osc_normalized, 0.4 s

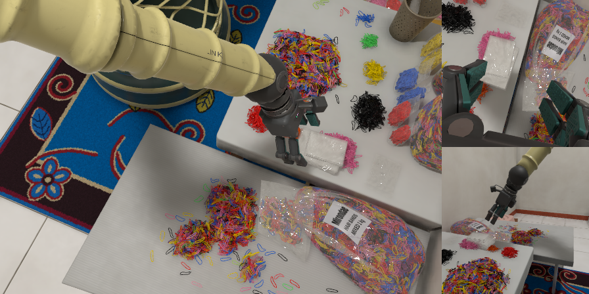R 703 160 139, 35 37 -86, 72 -69 -1, 90. Camera 892 -132 892, -31 15 -94, 39 92 2

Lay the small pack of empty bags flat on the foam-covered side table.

[0.044, 0.093, -0.057, 0.025, -0.038, 0.061, -0.61]
